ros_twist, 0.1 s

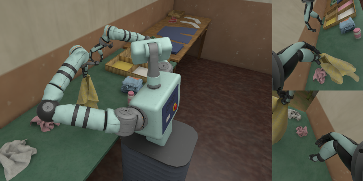R 491 -134 416, 0 0 -100, 84 55 0, 40, tips 13 13 105, 18 65 105, 3 65 105. L 426 52 423, 0 0 -100, -68 73 0, 0, tips 14 -47 102, 19 -55 105, 4 -30 100. Base. Camera -245 737 1016, 37 -71 -60, -88 -47 2

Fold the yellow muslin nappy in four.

right_twist: {linear: {x: -0.028, y: -0.104, z: -0.027}, angular: {x: -0.02, y: 0.01, z: 0.11}}
right_gripper: {position: 0.040}
right_thumb: {thumb_x: 0.000, thumb_y: 0.000, thumb_z: 0.000}
right_index: {index_x: 0.000, index_y: 0.000, index_z: 0.000}
right_middle: {middle_x: 0.000, middle_y: 0.000, middle_z: 0.000}
left_twist: {linear: {x: -0.015, y: -0.015, z: 0.007}, angular: {x: 0.00, y: 0.01, z: 0.42}}
left_gripper: {position: 0.000}
left_thumb: {thumb_x: 0.000, thumb_y: 0.000, thumb_z: 0.000}
left_index: {index_x: 0.000, index_y: 0.000, index_z: 0.000}
left_middle: {middle_x: 0.000, middle_y: 0.000, middle_z: 0.000}
cmd_vel: {linear: {x: 0.000, y: 0.000}, angular: {z: 0.00}}
